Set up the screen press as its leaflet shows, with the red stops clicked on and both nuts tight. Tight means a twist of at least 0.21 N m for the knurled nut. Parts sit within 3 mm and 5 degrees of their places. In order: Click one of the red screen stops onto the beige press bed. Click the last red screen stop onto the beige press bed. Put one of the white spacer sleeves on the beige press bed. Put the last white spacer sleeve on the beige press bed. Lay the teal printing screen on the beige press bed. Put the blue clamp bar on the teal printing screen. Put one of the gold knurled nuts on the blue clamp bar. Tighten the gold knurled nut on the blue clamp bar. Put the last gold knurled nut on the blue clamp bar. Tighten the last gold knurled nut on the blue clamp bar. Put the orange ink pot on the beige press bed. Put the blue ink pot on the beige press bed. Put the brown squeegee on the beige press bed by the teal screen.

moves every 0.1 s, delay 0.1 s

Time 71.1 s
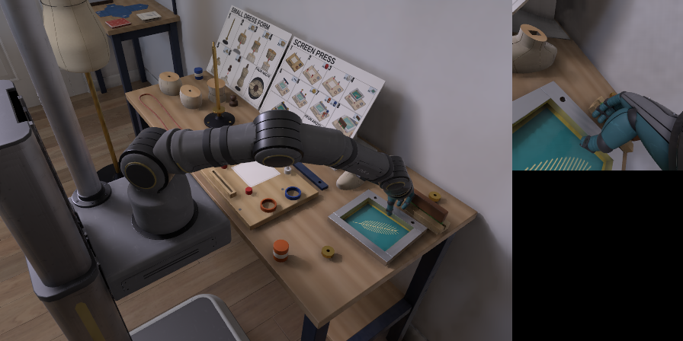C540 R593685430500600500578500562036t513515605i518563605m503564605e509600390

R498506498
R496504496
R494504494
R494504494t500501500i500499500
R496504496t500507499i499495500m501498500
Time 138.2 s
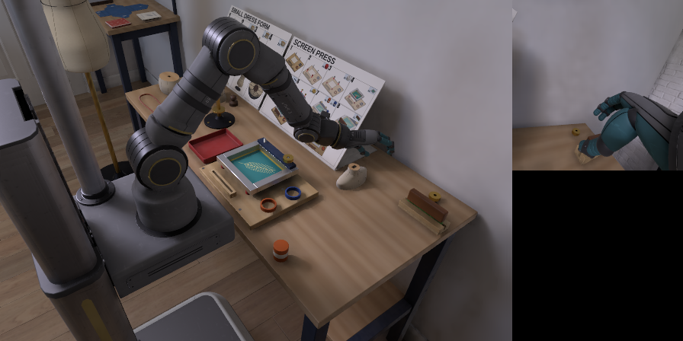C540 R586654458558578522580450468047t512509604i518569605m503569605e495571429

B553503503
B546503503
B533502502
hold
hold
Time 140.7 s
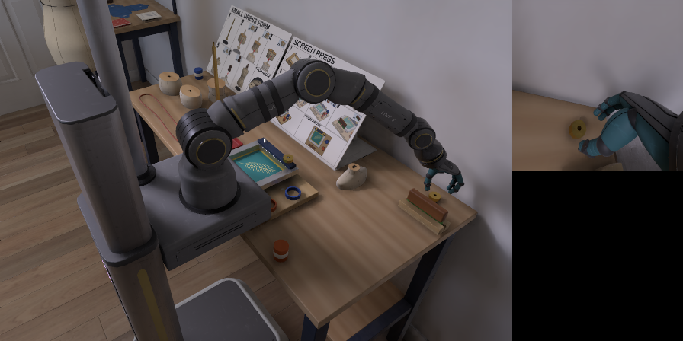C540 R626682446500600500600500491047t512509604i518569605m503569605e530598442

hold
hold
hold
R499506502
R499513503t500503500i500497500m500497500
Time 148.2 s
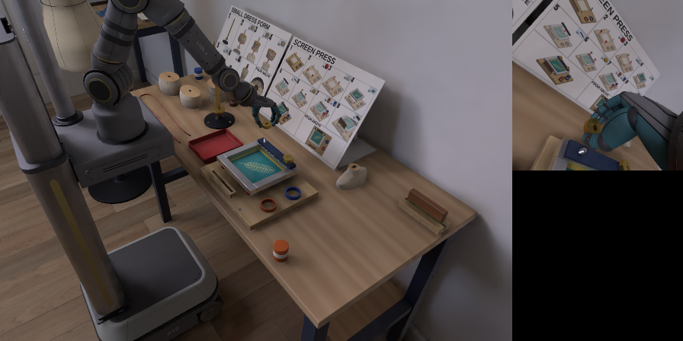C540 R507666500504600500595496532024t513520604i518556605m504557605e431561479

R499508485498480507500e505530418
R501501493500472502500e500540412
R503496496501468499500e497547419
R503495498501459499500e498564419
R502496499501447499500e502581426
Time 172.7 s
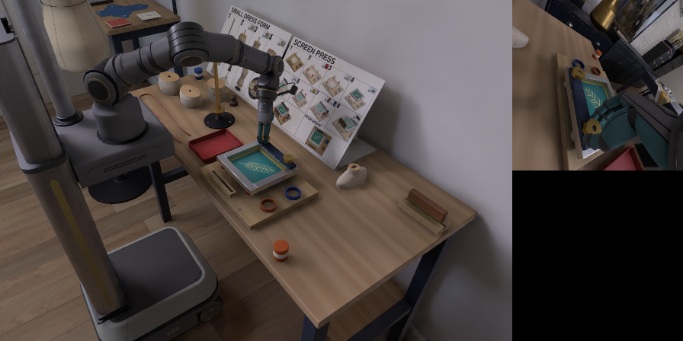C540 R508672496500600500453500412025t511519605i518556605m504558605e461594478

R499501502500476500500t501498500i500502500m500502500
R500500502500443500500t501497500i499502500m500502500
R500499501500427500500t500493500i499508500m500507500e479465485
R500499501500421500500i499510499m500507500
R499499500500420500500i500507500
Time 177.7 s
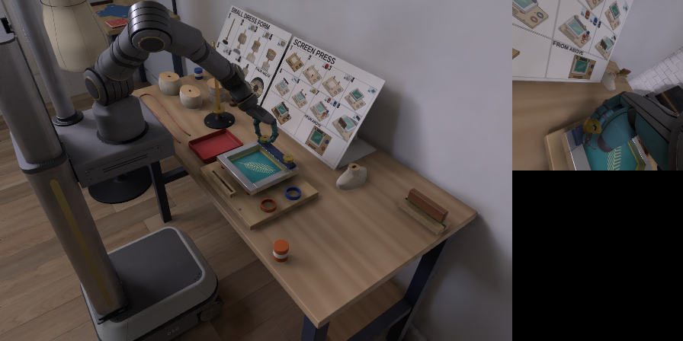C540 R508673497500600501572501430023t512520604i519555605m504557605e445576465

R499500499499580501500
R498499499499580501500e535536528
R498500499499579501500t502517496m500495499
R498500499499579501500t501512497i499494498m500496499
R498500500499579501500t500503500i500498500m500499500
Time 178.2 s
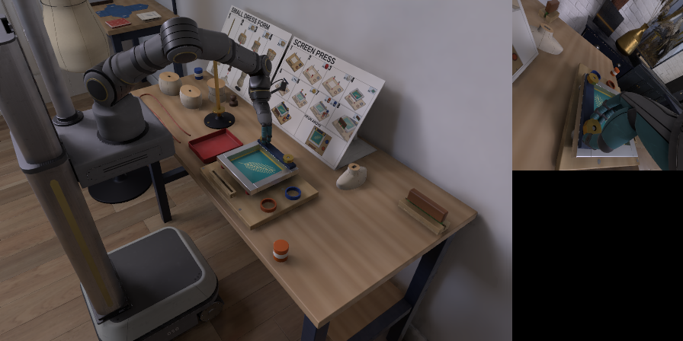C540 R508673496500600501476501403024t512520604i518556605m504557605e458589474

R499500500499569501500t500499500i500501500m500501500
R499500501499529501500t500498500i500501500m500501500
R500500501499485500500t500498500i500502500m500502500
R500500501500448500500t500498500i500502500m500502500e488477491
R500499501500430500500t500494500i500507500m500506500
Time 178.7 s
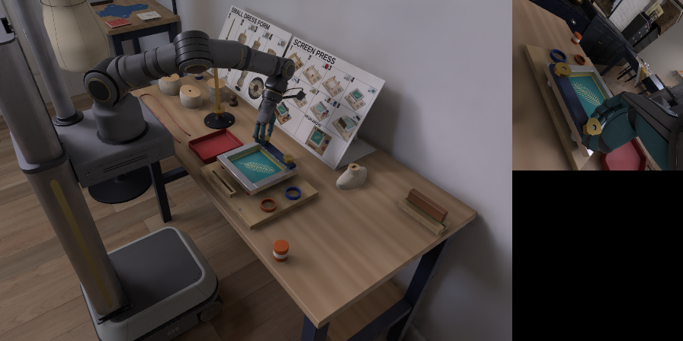C540 R508673496500600500464500407030t512517604i519559605m504560605e461593477

R500499501500423500500t500494500i499509500m500507500
R499499501500421500500m500506500e472463476
R499499501500420500500
R498499501500420500500t501499500e464467469
R498500502499421500500
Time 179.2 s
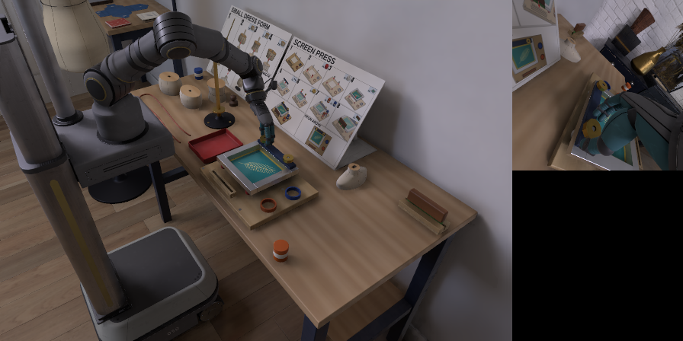C540 R508673497500600500552500415043t512512604i518567605m504567605e451580469

R497500501499421500500e460476467
R497500501500421500500
R497500500500423500500
R498499499501434500500e472491479
R499499499501447500500
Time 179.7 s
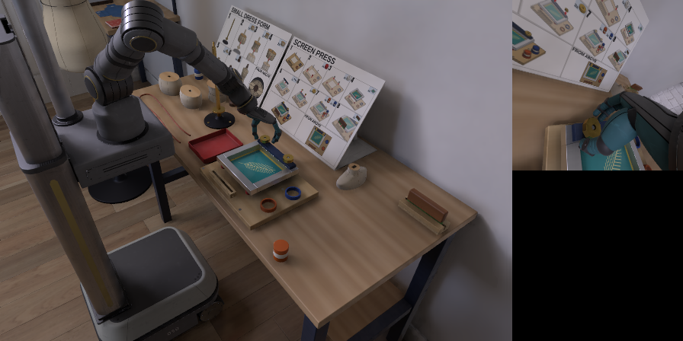C540 R506673498500600499600500505043t513512604i518567605m504567605e437572458

R499500499501457500500
R501501499501462500500
R502499500501459499500
R504496500501451498500
R504494500501442498500
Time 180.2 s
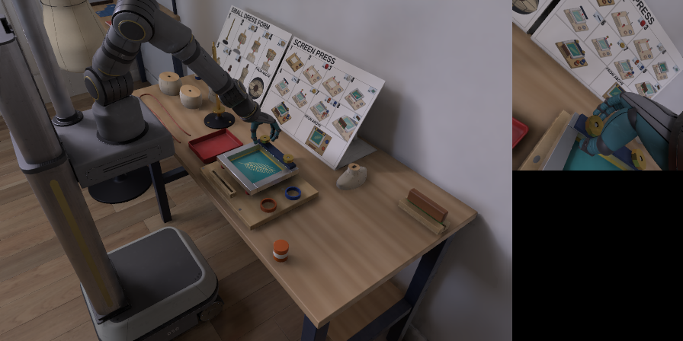C540 R507673498501600500581499558043t513512604i518567605m504567605e436567467

R501496499500433500500
R498500497499427502500
R497501497499423502500
R497502497499421502500t500504500i500496500m500496500
R498501498499421501500t500505500i500495500m500495500
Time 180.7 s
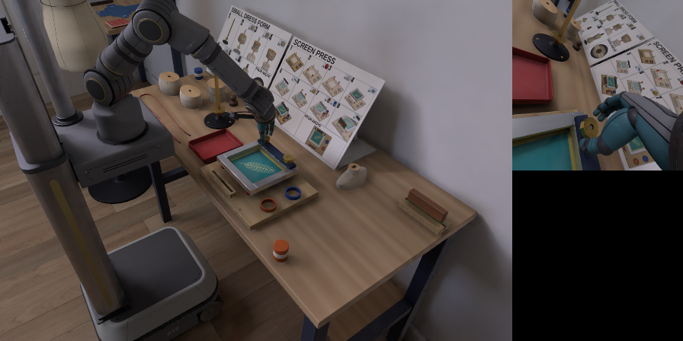C540 R507673497501600500510499600042t513512604i518567605m504566605e447576470

R499501499499421501500t500505500i500495500m500495500
R500501499499421501500t500504500i500495500m500495500
R500501500500428501500t500504500i500495500m500495500
R501500500500448501500t500504500i500495500m500495500
Rt500504500i500499500m500499500
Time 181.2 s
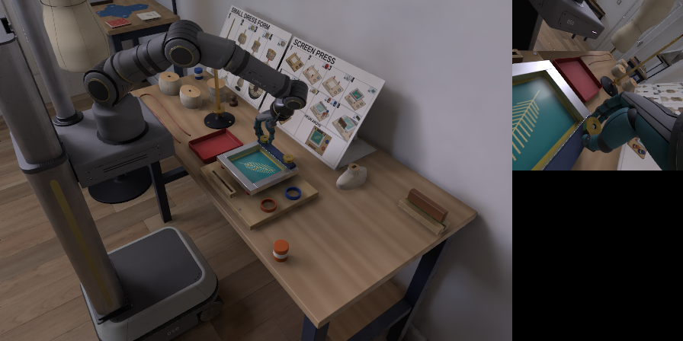C540 R507673496500600500421500561028t513519604i518560606m503559606e459591475

Rt500504500
Ri500495499m500497499
Rt500507498i500491498m500494498
Rt500509498i499490498
R500500500500506500500t501513496i499489497m500493498
R500500500500525500500t501520493i499485495m500491497
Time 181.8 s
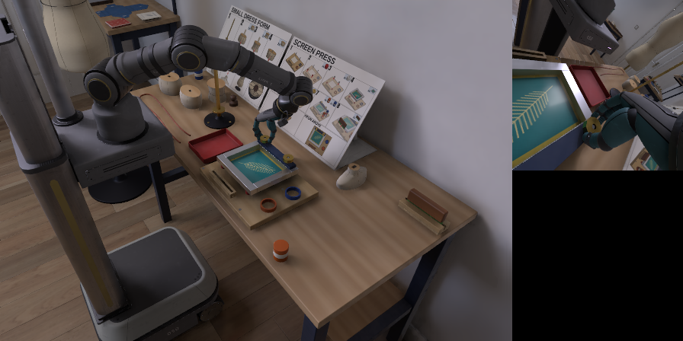C540 R506673496500600500417500556024t513521604i518558605m503558605e460592477

R500500500500546500500t502524491i499483494m501490496
R500500500500562500500t502521493i499485495m501491497
R500499500500570500500t501518494i499487496m501492497
R500499501500573500500t501521493i499485496
R500499501501574500500t501524492i499484495m500491497
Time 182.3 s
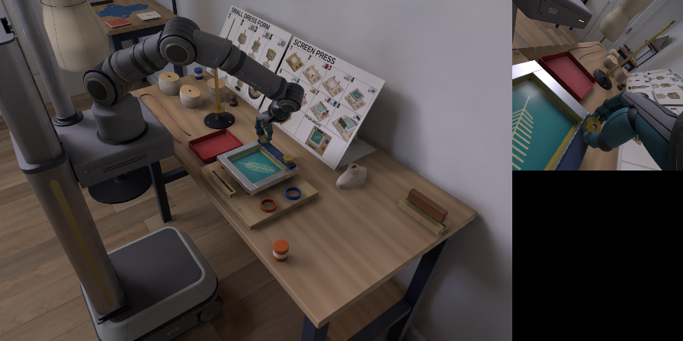C540 R506673496500600500474500596023t514522604i518557605m504557605e452582470

R500499501501574500500t501524491
R501499501501574500500i499484495
R501499501500574500500t501525491
R501499500500570500500
R500500499500559500500
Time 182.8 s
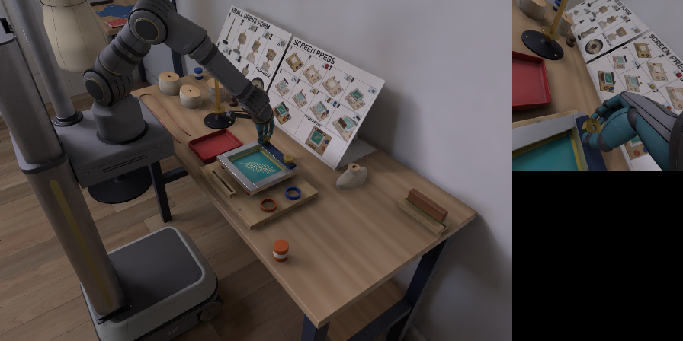C540 R506673498501600501563499577023t513520604i518555605m503556605e439569469

R499501499500547501500
R498501499499539502500
R499501499499537501500
R500499498500539501500t503523492i499488496m501493497
R501499498500541499500t504524492i499485495m501490497
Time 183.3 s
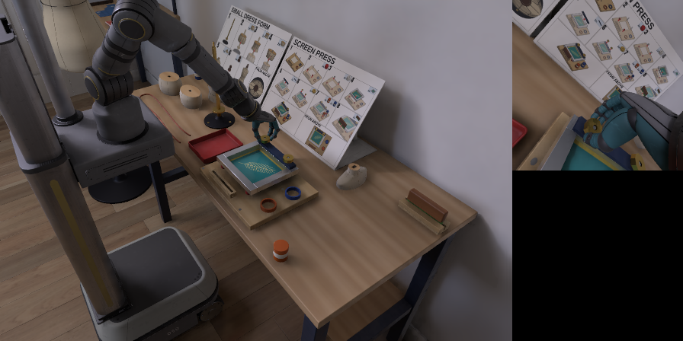C540 R506673498499600500595501531023t511523604i518557605m503559605e435571458

R502499498500542499500t504523492
R501499498500542499500m500488496e513509501
R501499499500542499500
R501499499500542499500
R501499498500542500500
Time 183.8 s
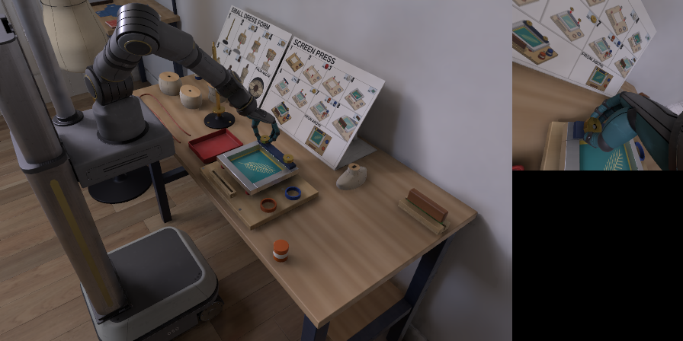C540 R507673498500600500597500478023t511523604i519557605m503559605e439575457

R500500498499542500500e522510517
R500500498499538500500t506523491
R500500498499531500500
R500500498499524500500
R500500498500519500500t509523491i497484494
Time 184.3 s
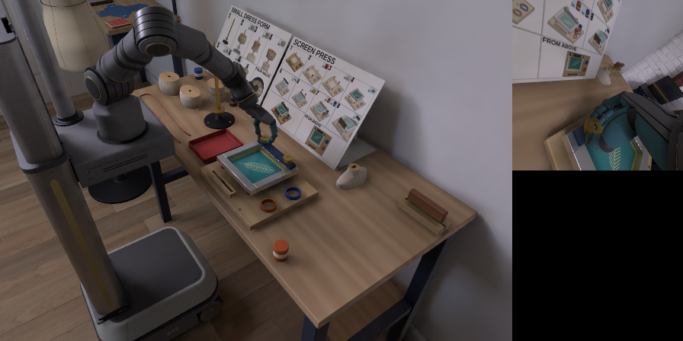C540 R507673498500600500578500437022t509523604i520557605m503558605e446578463

R500500498500516500500
R501500500500515500500t510524491m501492497
R501500500500514500500
R501499500500514500500
R501499500500514500500
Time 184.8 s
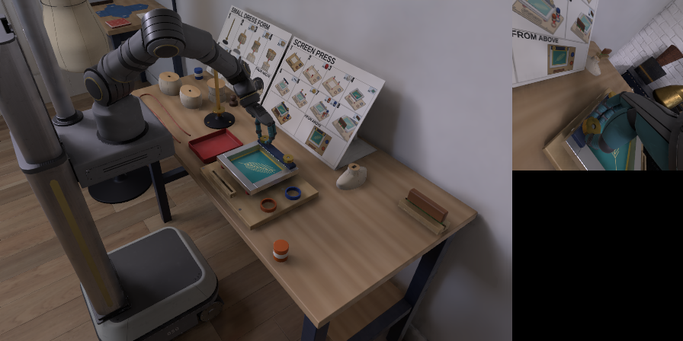C540 R507673497500600500564500424022t508522603i520556605m504556605e449579466

R500499500500515500500t513525491
R500499501500515500500
R500499501500515500500
R501499501500515500500t515525490e508508504
R500500500500497500500
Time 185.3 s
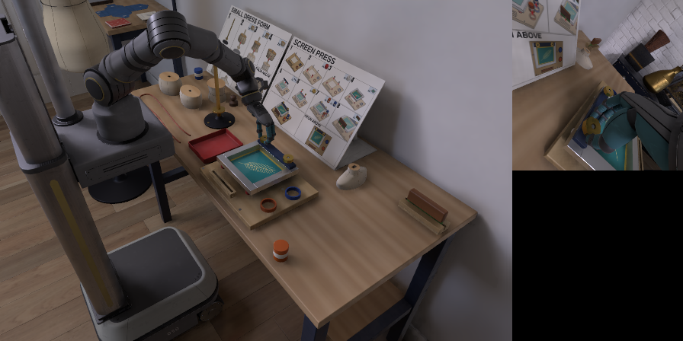C540 R507673497500600500551500414022t507522603i520556605m504557605e451581468

Rt516525490i497484494
hold
R500500500500497500500t517526490
hold
Rt511517495i498489497m500495499
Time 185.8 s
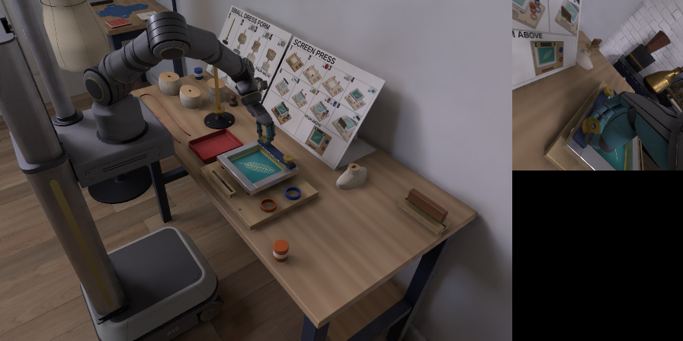C540 R507673497500600500555500417022t509522604i519557605m504556605e451581467

R501499501t502504499i500497499m500499499
Rt499499500i500501500m500501500
Rt500499500i500501500m500502500
Rt501498500i500502500m500502500
Rt501498500i500502500m500502500
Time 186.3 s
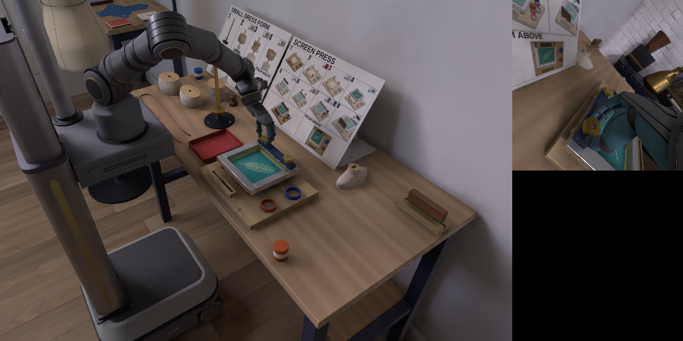C540 R507673497500600500555500416027t508519604i519560605m504559605e451581467

Rt502493500i500507500m500507500
Rt503489500i499511500m500510500
Rt503491500i499508500
hold
hold
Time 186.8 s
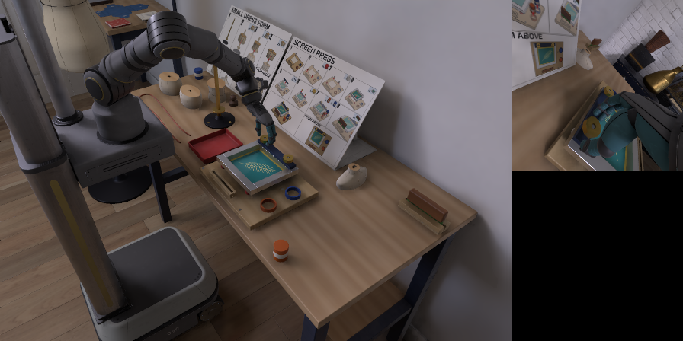C540 R507673497500600500555500416047t512509604i518569605m504569605e451581467

Rt501500501
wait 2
R500494499500499499500
R500479495498497497500
R500465487497495494500
R501461469494491489500
R502466451493489484500t500499500m500501500
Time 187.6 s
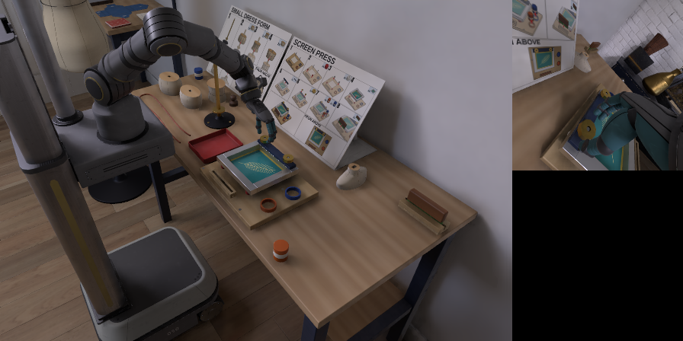C540 R507667495504600498557496418047t512509605i518569605m504569605e445575466

R502477438492486481500
R501486432492486480500t500498500i500502500m500501500e455475487
R501494428492485481500e461484484
R500499424491484484500m500502500e467493478
R501502421490484489500e472500475
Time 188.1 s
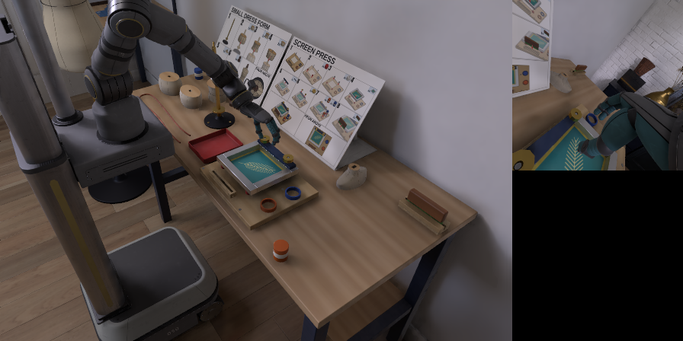C540 R509659472529595491567473430050t512508605i518571605m504570605e429566461

R502504420489484494500t500499500i500501500e476505472
R505506420488485499500e480510470
R506507421487486503500
R506509425485487508500
R506510431484489513500
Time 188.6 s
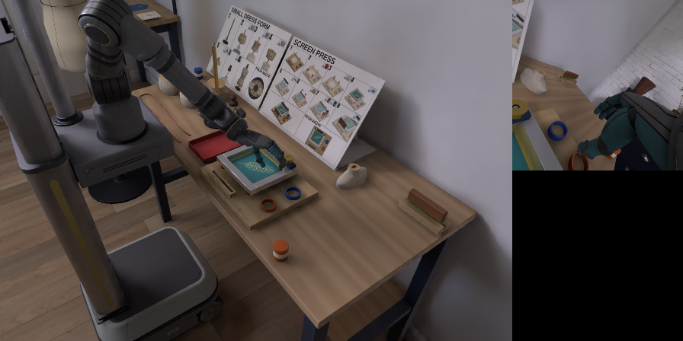C540 R511661442536592484577461449052t512507605i518572605m504572605e422569451

R506510439483491517500
R507510445483492519500
R507509451483494520500
R507509455483495521500
R507510458483496521500
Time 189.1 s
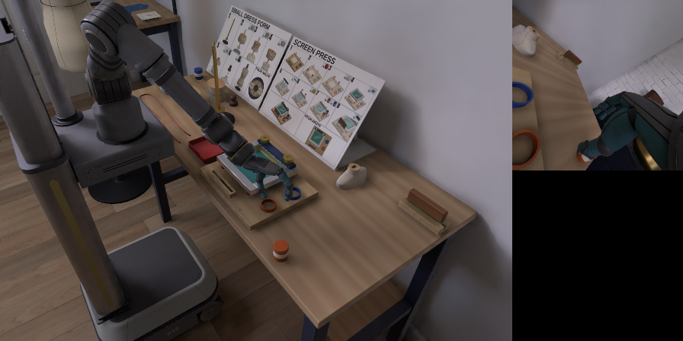C540 R512666417516593466591473468052t512507605i518572605m504572605e428571451

R507511460483496521500e533511514
R506513461483496521500
R505515463483496520500
R506517469483496519500
R506516476485497516500
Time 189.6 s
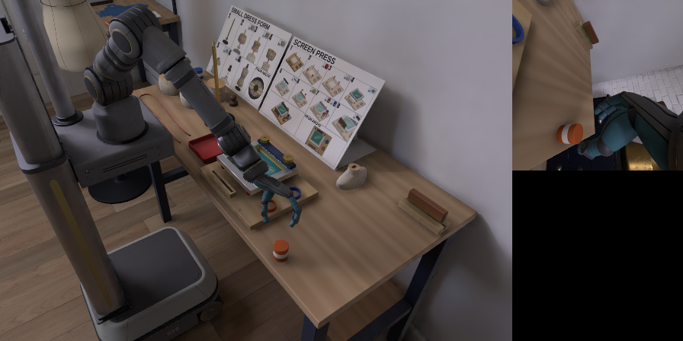C540 R513671401494585447597492476052t512507605i518572605m504572605e440576456

R505511485489498512500
hold
hold
hold
R500500500
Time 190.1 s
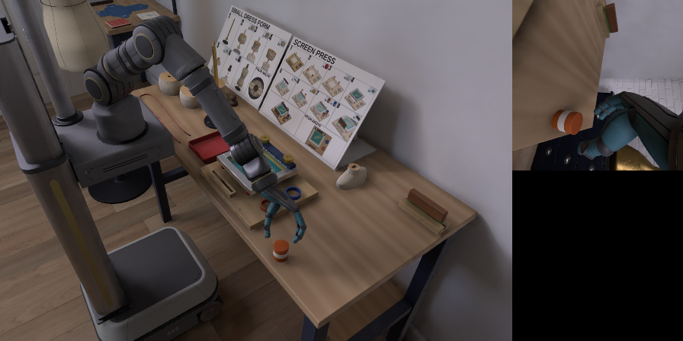C540 R514673397486578440598500478052t512507605i518572605m504572605e446580459

hold
R500502501
R500509501
R500515502
R500520502
R501521502t501503500i500496500m500496500
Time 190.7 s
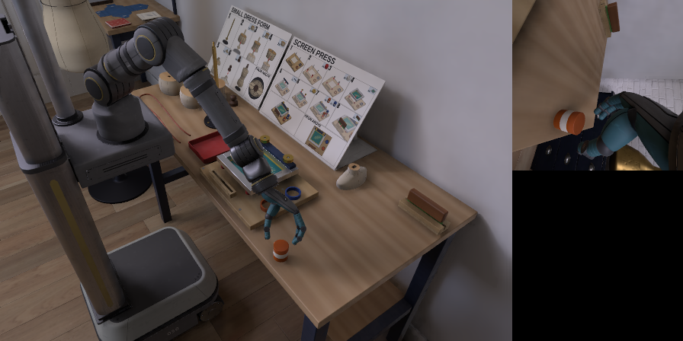C540 R514676397486578439598500478052t512507605i518572605m504572605e447582458

R501520501t501502500i500498500m500499500
R501518500t501500500
R501512500t500504500i500495500m500496500
R501507500
Ri500495500m500495500
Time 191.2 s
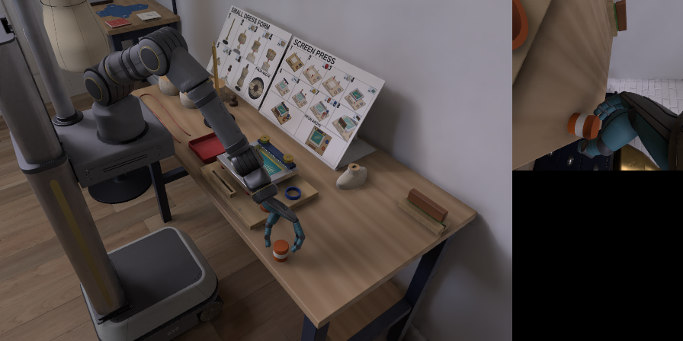C540 R514683398486578440598500478045t513510605i518567605m504568605e449586456

Rt500504500i500495500m500495500
Rt500504500i500495500m500495500
Rt500504500i500495500m500496500
Rt500505500i500495500m500496500
Rt500500499i500501500m500496500
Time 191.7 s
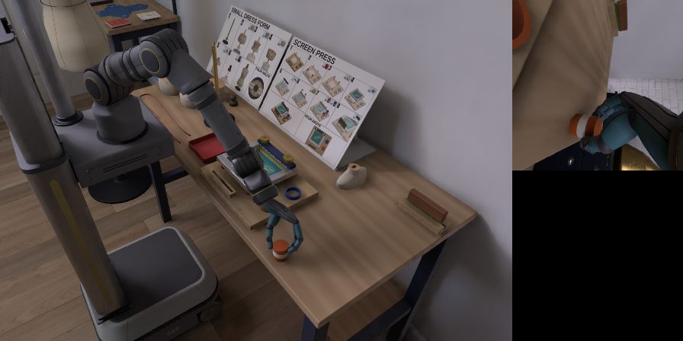C540 R515683397487578439598500478033t513515605i518560606m504561605e449587456

Ri500501500m500496500
Rt500505499i500497499m499500500
Rt500511499i499493499m500499500
Rt501515498i499491498m500498499
R500500501m500496499
